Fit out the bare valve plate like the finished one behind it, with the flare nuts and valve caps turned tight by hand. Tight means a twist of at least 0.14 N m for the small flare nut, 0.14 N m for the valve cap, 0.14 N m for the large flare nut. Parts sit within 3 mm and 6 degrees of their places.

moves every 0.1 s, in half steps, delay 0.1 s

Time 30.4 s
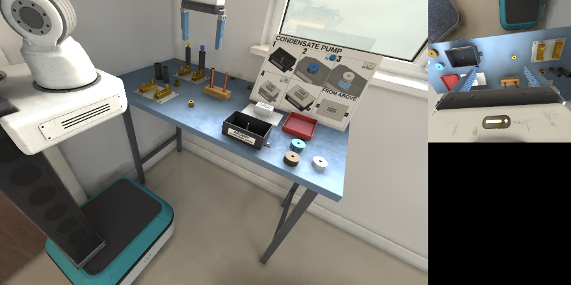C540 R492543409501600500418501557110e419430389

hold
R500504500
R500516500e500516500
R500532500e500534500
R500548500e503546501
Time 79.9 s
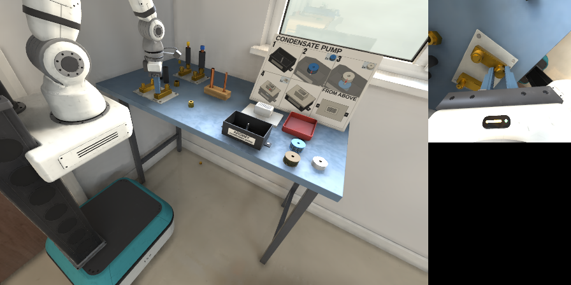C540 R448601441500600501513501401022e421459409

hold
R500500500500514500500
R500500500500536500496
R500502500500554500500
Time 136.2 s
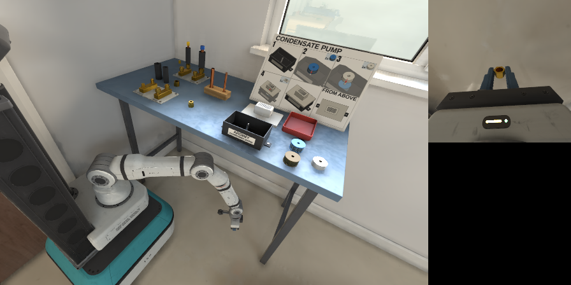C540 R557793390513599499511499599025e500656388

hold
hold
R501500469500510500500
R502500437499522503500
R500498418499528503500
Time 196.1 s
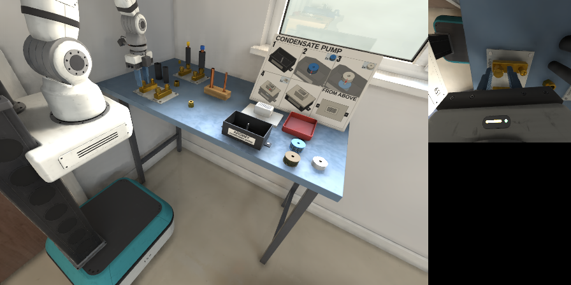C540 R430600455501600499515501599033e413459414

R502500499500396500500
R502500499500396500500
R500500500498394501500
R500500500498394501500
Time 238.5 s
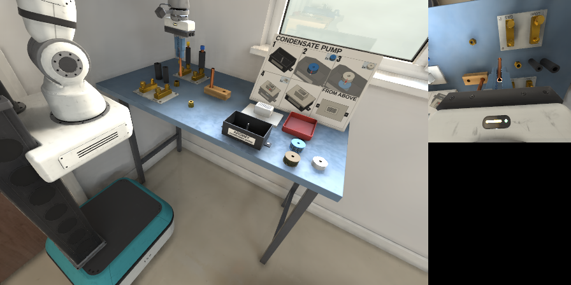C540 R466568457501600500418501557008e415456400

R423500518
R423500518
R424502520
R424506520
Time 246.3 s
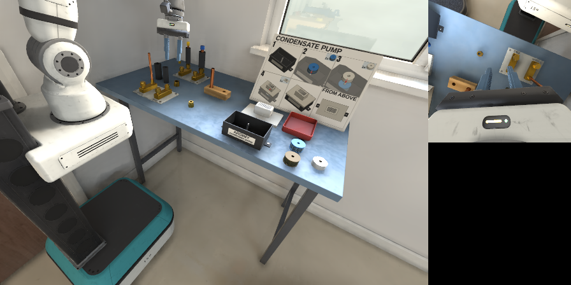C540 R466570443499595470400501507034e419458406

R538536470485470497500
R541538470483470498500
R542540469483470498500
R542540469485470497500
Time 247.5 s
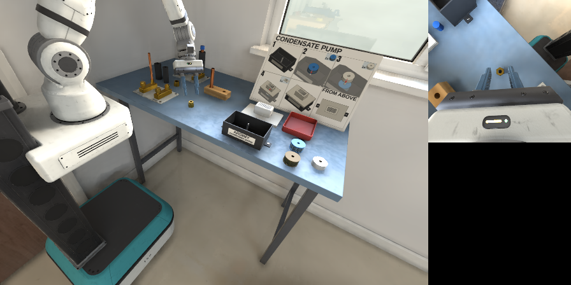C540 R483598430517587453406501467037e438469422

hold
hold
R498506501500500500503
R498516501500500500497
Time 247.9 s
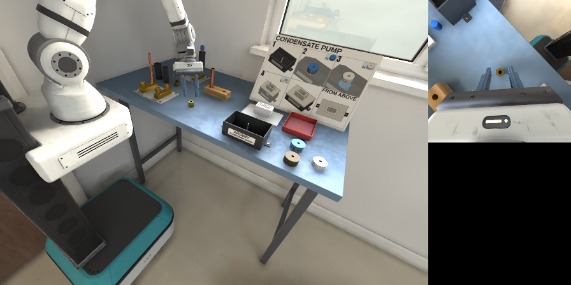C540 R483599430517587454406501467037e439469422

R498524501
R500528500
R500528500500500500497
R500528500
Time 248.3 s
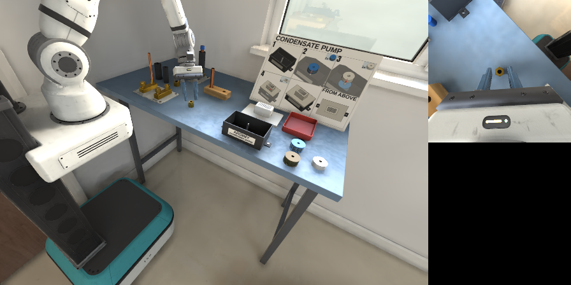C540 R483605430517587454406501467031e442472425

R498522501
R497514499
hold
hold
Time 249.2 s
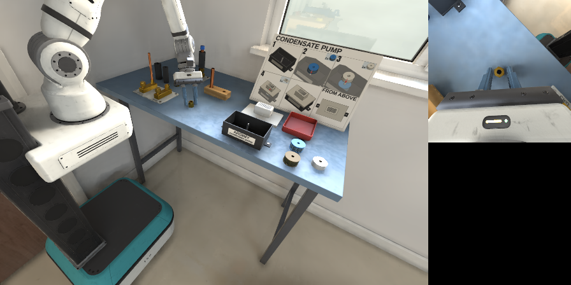C540 R484608430517587454406501467028e444475427

R500500500500500500497
R500500500
R500500500500500500497
hold
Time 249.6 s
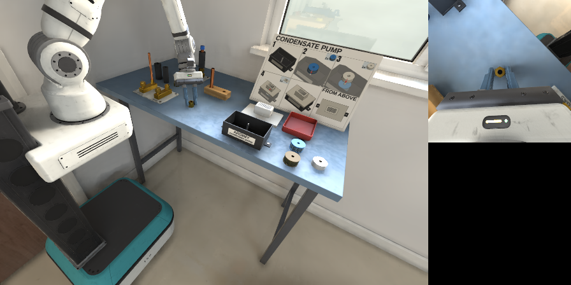C540 R484608430517587454406501467022e444475427

R500498500500500500497
hold
R500500500500500500497
hold
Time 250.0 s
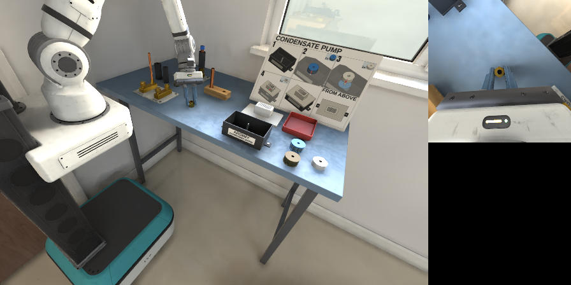C540 R484608430517587454406501467021e444475427

hold
R500498500502500499497
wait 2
R499500498
hold
R500496500
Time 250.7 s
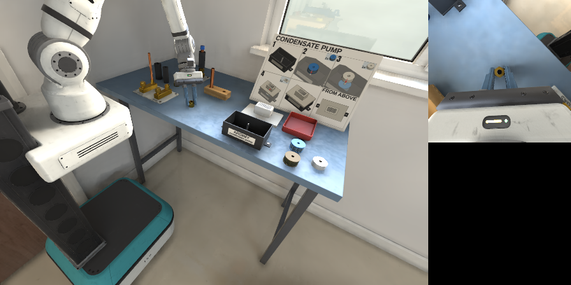C540 R484608430517587454406501467021e444474427

R500482500500498500500
R500466500500494500500
R500450500500490500500
R499440503500486500500
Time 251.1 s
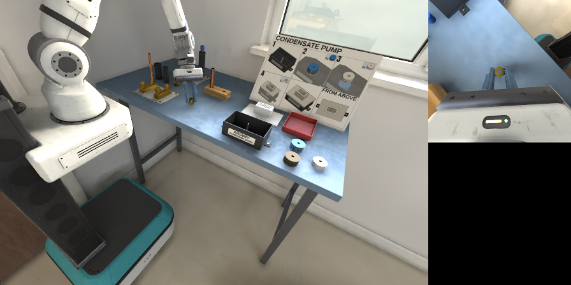C540 R484601430519587455407501462021e440471424

R495434507500482500500
R491432512500476500500
R487432514498472501500
R486434512498472501500
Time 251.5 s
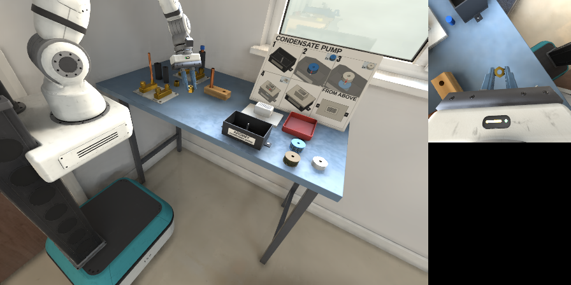C540 R482588432526587458414501449021e429463416

R486434512500472500500
R486436512500472500500
R485436513500470500500
R483436514500470500500
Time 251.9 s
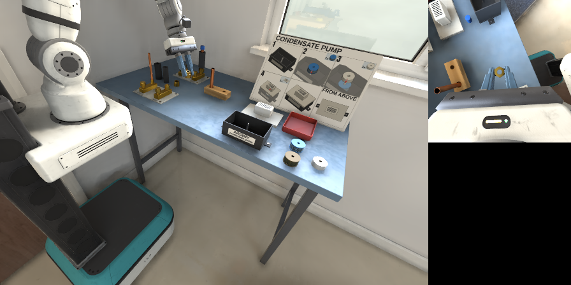C540 R479575434534587465426501432021e418458406

R479434519500470500500
R473438526500468500500
R466452533500468500500
R456470536500468500500
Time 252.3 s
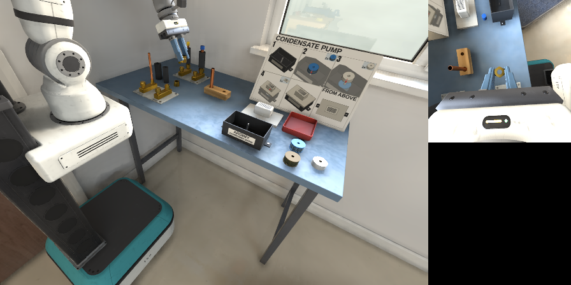C540 R473562440542587474446501416021e408454396

R447482537500470500500
R443490537501470502500
R443494537501470502500
R444496538500472500500
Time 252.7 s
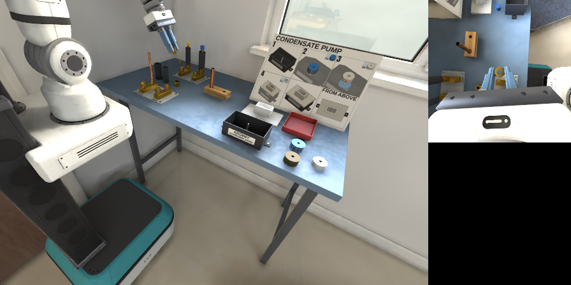C540 R463560447546587483463501407021e403454391

R442494539500472500500
R442492539501472502500
R441490538501472502500
R441492538500472500500
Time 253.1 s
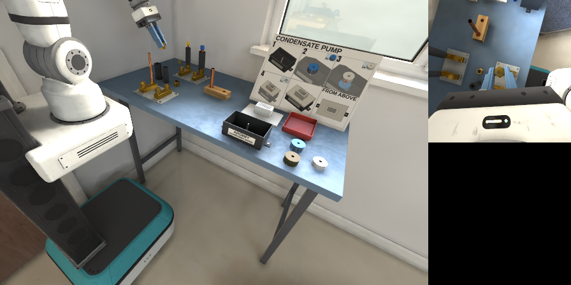C540 R449558456549587493485501401021e401453388

R444498538500472500500
R445504538501476502500
R451516532501480502500
R462524526501486502500
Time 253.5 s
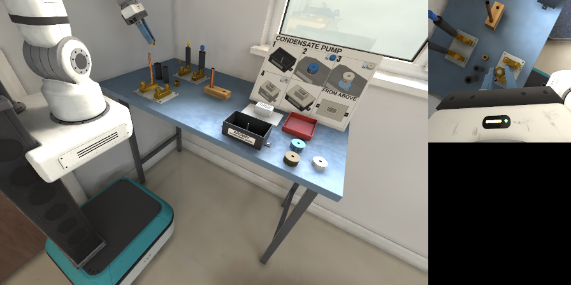C540 R439559462549587501500501400021e401453388

R478526514500492500500
R493520504
R500514500
R500508500
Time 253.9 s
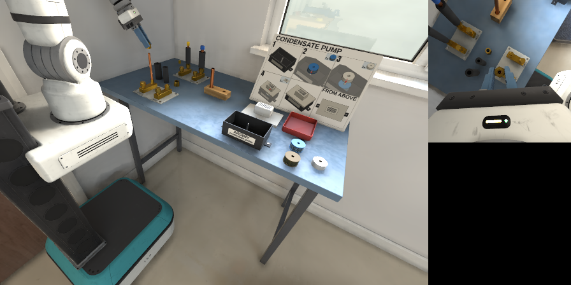C540 R437564464549587503503501400021e401454392

hold
hold
hold
R500504500
R500508500
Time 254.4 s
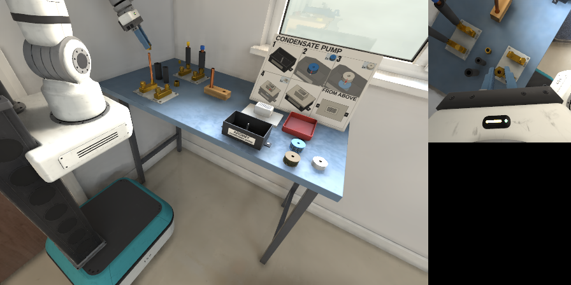C540 R437565464549587503503501400021e401454393

R498510501
R498510501
R498510501
R500512500
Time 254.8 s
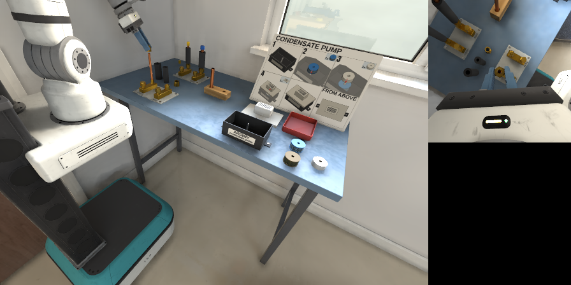C540 R436567464549587503503501400021e401454395

R500510500
R500510500
R500508500
R500508500
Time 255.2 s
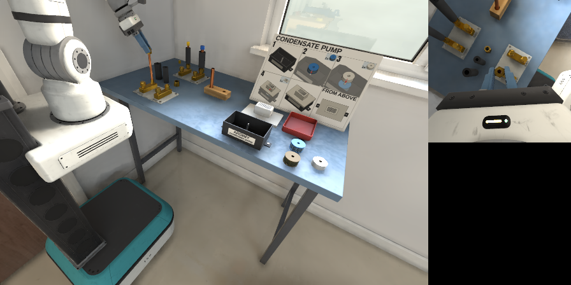C540 R436569464549587503503501400021e401454396

hold
hold
hold
R498502501
R499504503
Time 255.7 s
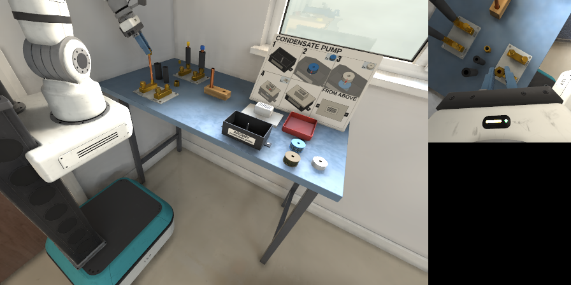C540 R436570465549587503503501400021e401454397

R499504503
R501504502
R500504500
hold
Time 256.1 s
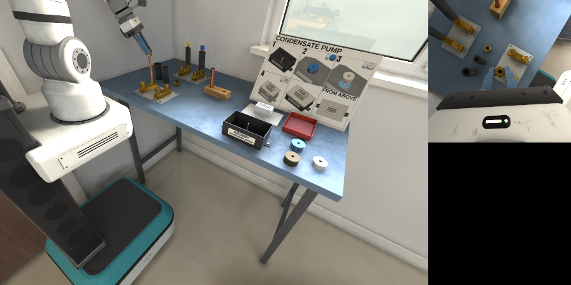C540 R436571465549587503503501400021e401454398

R500502500
hold
hold
hold
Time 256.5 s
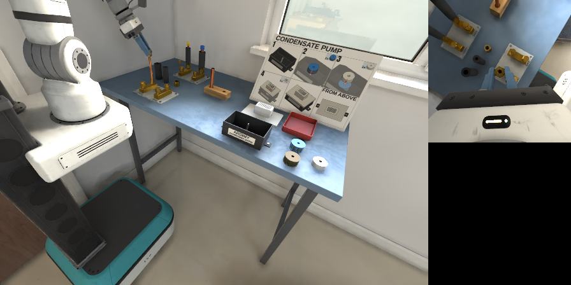C540 R436571465549587503503501400021e401454399

R502500499
hold
R502500499
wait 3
R502498499
R501500497
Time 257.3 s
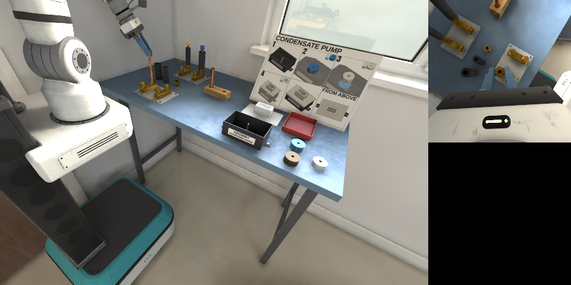C540 R437571465549587503503501400021e401454398

R501502497
R500504500
R500504500
hold
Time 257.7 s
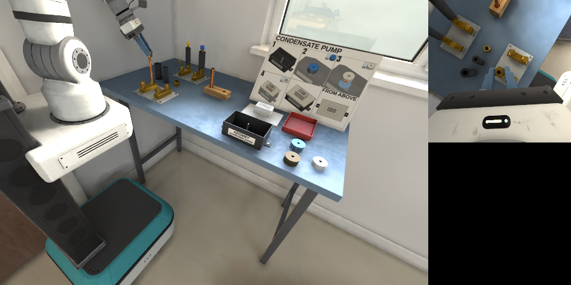C540 R437572465549587503503501400021e401454399

R498502501
hold
hold
R500500500
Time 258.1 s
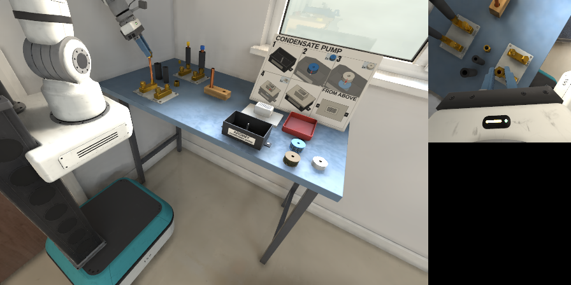C540 R437572465549587503503501400021e401455399

R502502499
hold
R500502500
R500502500
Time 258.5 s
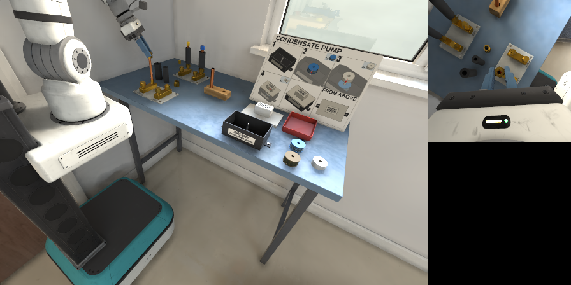C540 R437573465549587503503501400021e402455400

R500504500
R500504500
hold
R498502501
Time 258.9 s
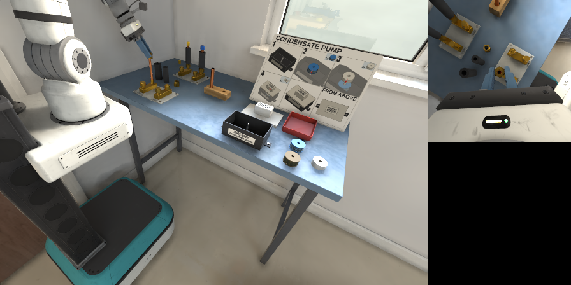C540 R437573465549587503503501400021e402455400

R500504500
R501504502
hold
R500500500
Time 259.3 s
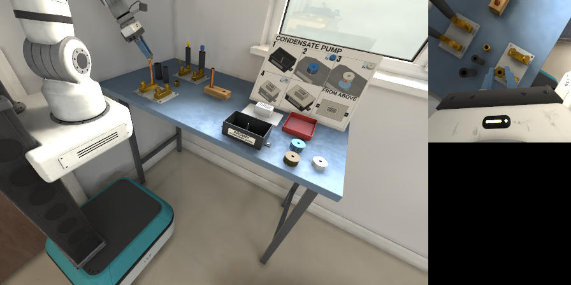C540 R437574465549587503503501400021e402455401

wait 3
R500502500
R499508498
R499512498
R500512500
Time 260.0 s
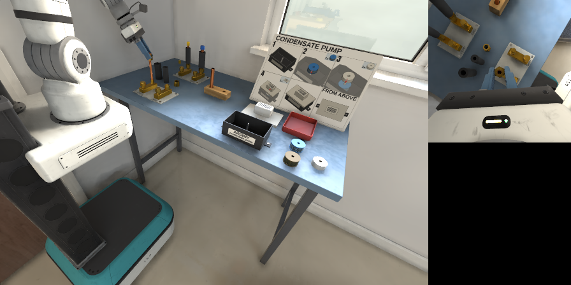C540 R437576465549587503503501400021e402455402

R500510500
R499510498
R499512498
R500512500
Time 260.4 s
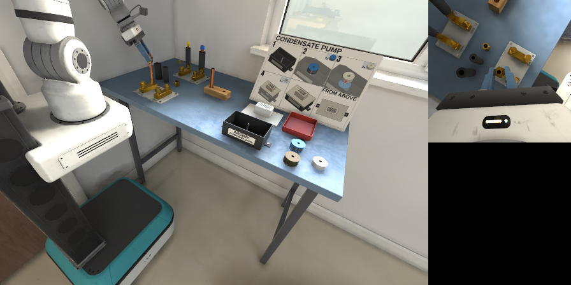C540 R437578465549587503503501400021e402455404

R500512500
R500512500
R500512500
R503510501
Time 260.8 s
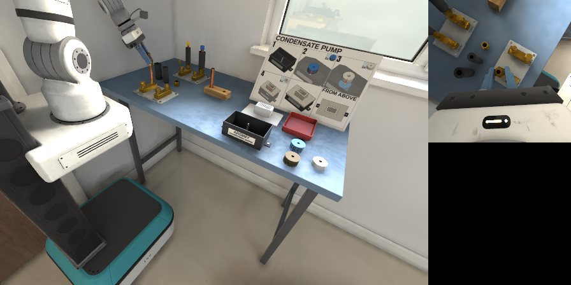C540 R437581465549587503503501400021e402456407

R502510499
R501510497
R499510498
R500510500
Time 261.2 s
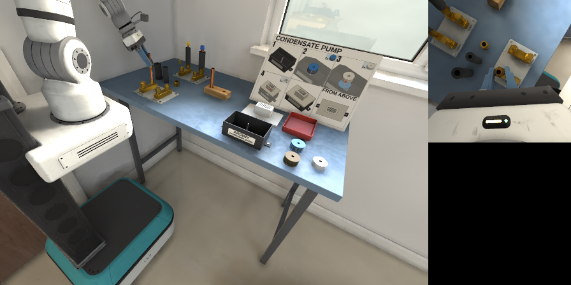C540 R437583464549587503503501400021e403457409

R500510500
R499512498
R499512498
R500510500
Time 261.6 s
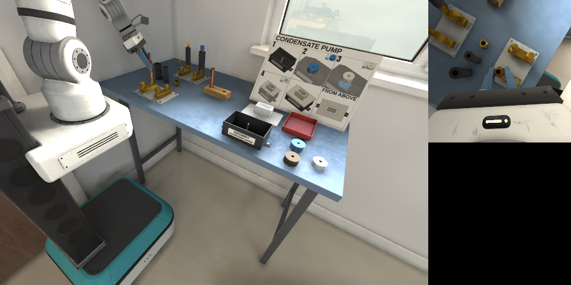C540 R437585464549587503503501400021e403457411

R501510502
R501512502
R501512502
R500510500
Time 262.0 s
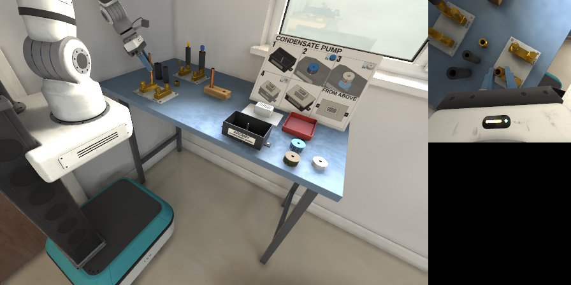C540 R437588465549587503503501400021e403458414

R499510498
R499510498
R499512498
R499512498
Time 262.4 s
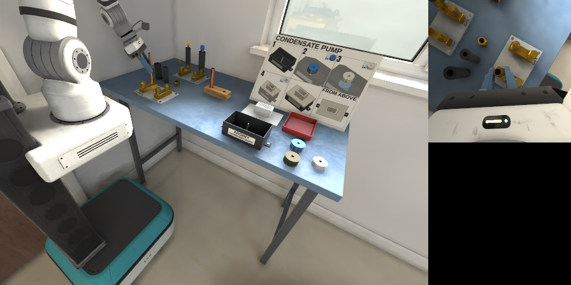C540 R437590464549587503503501400021e403459416

R499510498
hold
hold
R500500500
hold
